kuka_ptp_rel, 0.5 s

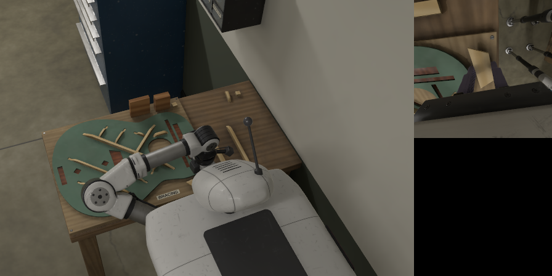R joints -64 111 54 142 49 93 -3, 461 -75 20, 0 -1 -100, -99 -11 0, 34. Torso joints 455. Base. Camera -342 364 1404, 54 -30 -78, -40 -91 7

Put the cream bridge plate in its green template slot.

PTP_REL {A1 -4.97, A2 0.26, A3 -1.65, A4 -5.06, A5 -1.36, A6 4.02, A7 -1.22}
GRIP(1.2)
